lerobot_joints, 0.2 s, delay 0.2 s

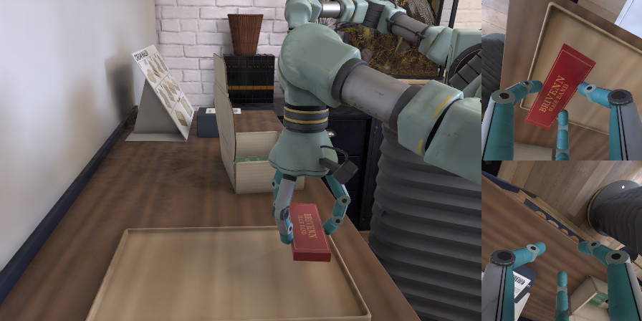R joints 114 37 -106 91 -106 108 71, 525 -216 155, 0 0 -100, -58 82 0, 59, tips 0 -37 146, 33 19 147, -32 19 146. L joints 127 99 -112 121 -136 133 55, 284 506 79, 0 0 -100, 16 99 0, 59, tips 0 36 146, 36 -22 147, -31 -14 145. Torso joints 304. Base. Camera 142 1026 370, 39 -86 -34, -91 -42 1
{"right_j1.pos": 114.1, "right_j2.pos": 37.3, "right_j3.pos": -105.6, "right_j4.pos": 91.0, "right_j5.pos": -106.0, "right_j6.pos": 108.5, "right_j7.pos": 70.8, "right_grip.pos": 42, "right_thumb_x.pos": 0.0, "right_thumb_y.pos": -37.4, "right_thumb_z.pos": 146.4, "right_index_x.pos": 32.5, "right_index_y.pos": 18.6, "right_index_z.pos": 146.7, "right_middle_x.pos": -32.3, "right_middle_y.pos": 19.3, "right_middle_z.pos": 146.4, "left_j1.pos": 126.9, "left_j2.pos": 99.0, "left_j3.pos": -111.7, "left_j4.pos": 120.7, "left_j5.pos": -136.4, "left_j6.pos": 133.4, "left_j7.pos": 55.0, "left_grip.pos": 41, "left_thumb_x.pos": 0.0, "left_thumb_y.pos": 36.0, "left_thumb_z.pos": 145.9, "left_index_x.pos": 35.9, "left_index_y.pos": -21.8, "left_index_z.pos": 146.7, "left_middle_x.pos": -30.8, "left_middle_y.pos": -14.5, "left_middle_z.pos": 145.4, "t1.pos": 304.0, "forward.pos": 0.0, "left.pos": 0.0, "turn_left.pos": 0.0}

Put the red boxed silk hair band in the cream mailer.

{"right_j1.pos": 114.2, "right_j2.pos": 37.3, "right_j3.pos": -105.6, "right_j4.pos": 91.0, "right_j5.pos": -106.0, "right_j6.pos": 108.5, "right_j7.pos": 70.9, "right_grip.pos": 42, "right_thumb_x.pos": 0.0, "right_thumb_y.pos": -37.8, "right_thumb_z.pos": 146.8, "right_index_x.pos": 32.7, "right_index_y.pos": 18.8, "right_index_z.pos": 146.9, "right_middle_x.pos": -32.4, "right_middle_y.pos": 19.3, "right_middle_z.pos": 146.3, "left_j1.pos": 125.9, "left_j2.pos": 85.0, "left_j3.pos": -111.2, "left_j4.pos": 128.5, "left_j5.pos": -121.6, "left_j6.pos": 123.6, "left_j7.pos": 85.2, "left_grip.pos": 31, "left_thumb_x.pos": 0.0, "left_thumb_y.pos": 29.7, "left_thumb_z.pos": 143.9, "left_index_x.pos": 22.4, "left_index_y.pos": -13.0, "left_index_z.pos": 143.6, "left_middle_x.pos": -22.5, "left_middle_y.pos": -13.3, "left_middle_z.pos": 143.7, "t1.pos": 304.3, "forward.pos": 0.0, "left.pos": 0.0, "turn_left.pos": 0.0}
